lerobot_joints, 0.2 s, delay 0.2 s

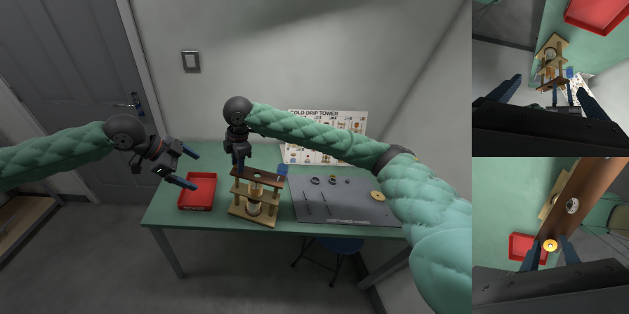R joints 69 37 -67 122 81 -107 -26, 623 -71 249, -1 0 -100, -96 -28 1, 39. L joints 73 57 -72 136 90 -58 -19, 559 71 304, 9 -65 -75, 99 -3 15, 109. Torso joints 680. Base. Camera 148 -8 689, 76 -9 -64, -12 -99 0
{"right_j1.pos": 69.0, "right_j2.pos": 36.8, "right_j3.pos": -66.8, "right_j4.pos": 122.2, "right_j5.pos": 80.7, "right_j6.pos": -107.1, "right_j7.pos": -26.0, "right_grip.pos": 35, "left_j1.pos": 73.5, "left_j2.pos": 57.3, "left_j3.pos": -72.1, "left_j4.pos": 135.9, "left_j5.pos": 90.0, "left_j6.pos": -57.8, "left_j7.pos": -18.7, "left_grip.pos": 99, "t1.pos": 679.7, "forward.pos": 0.0, "left.pos": 0.0, "turn_left.pos": 0.0}

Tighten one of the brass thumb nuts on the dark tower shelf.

{"right_j1.pos": 69.0, "right_j2.pos": 36.7, "right_j3.pos": -66.8, "right_j4.pos": 122.2, "right_j5.pos": 80.8, "right_j6.pos": -107.2, "right_j7.pos": -25.5, "right_grip.pos": 28, "left_j1.pos": 73.5, "left_j2.pos": 57.3, "left_j3.pos": -72.1, "left_j4.pos": 135.9, "left_j5.pos": 90.0, "left_j6.pos": -57.8, "left_j7.pos": -18.7, "left_grip.pos": 99, "t1.pos": 679.7, "forward.pos": 0.0, "left.pos": 0.0, "turn_left.pos": 0.0}
